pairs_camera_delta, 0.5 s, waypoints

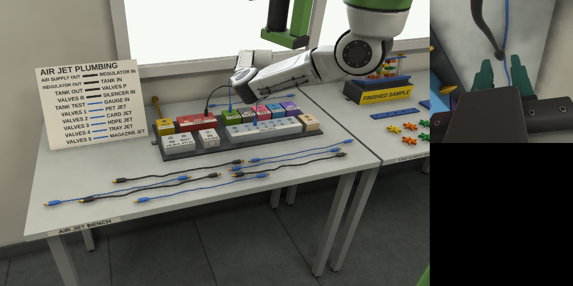R 203 -223 1557, 3 54 84, -38 -77 51, 28. Base. Camera 755, 2 -82 -57

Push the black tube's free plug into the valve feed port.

position x=-3 y=+12 z=+13 rotation rx=-1.2 ry=+2.9 rz=-2.4 grip=-28 | base forward=+0 left=+0 turn_left=+0.0
